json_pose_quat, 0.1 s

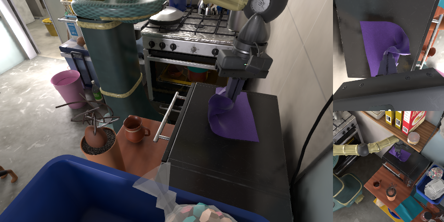R 558 -463 1085, -7 -12 -99, -93 -36 11, 2. Camera 526 -869 1409, -25 67 -70, 95 32 -3
{"arm": {"position": [0.558, -0.463, 1.085], "rotation": [0.067, 0.824, -0.563, 0.004], "gripper": 0.002}}

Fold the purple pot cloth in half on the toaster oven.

{"arm": {"position": [0.567, -0.466, 1.077], "rotation": [0.048, 0.848, -0.527, 0.004], "gripper": 0.000}}
